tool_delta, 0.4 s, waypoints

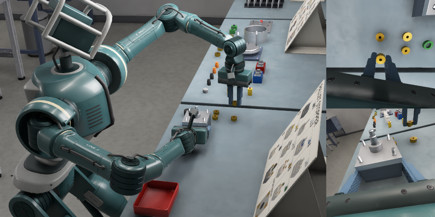R 46 917 1609, 22 29 93, 97 0 -23, 84. L 196 885 1731, 0 100 0, -88 0 47, 20. Base. Camera 943, -3 46 89, 100 7 0

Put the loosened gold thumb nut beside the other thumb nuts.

R500500500500500500490 L501499536500500500480 B500500500
